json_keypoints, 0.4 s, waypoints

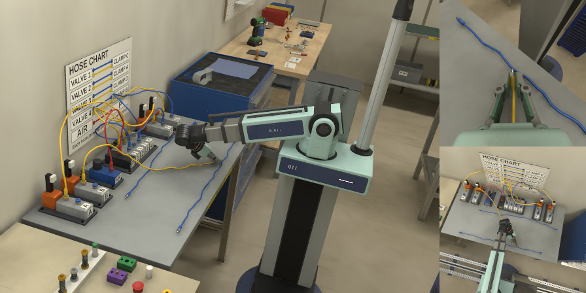R -20 -415 19, -57 52 -64, 68 74 0, 11. Base. Camera 1712 34 1020, -86 -22 -46, -30 94 12
{"arm": {"points": [47.7, -477.7, 95.8, -30.6, -426.7, 19.0, -9.8, -404.0, 19.0]}, "base": [0.0, 0.0, 0.000]}

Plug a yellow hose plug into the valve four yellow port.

{"arm": {"points": [26.3, -494.1, 261.8, -17.0, -460.0, 154.7, -1.8, -446.8, 154.7]}, "base": [-0.2, 0.0, 0.000]}
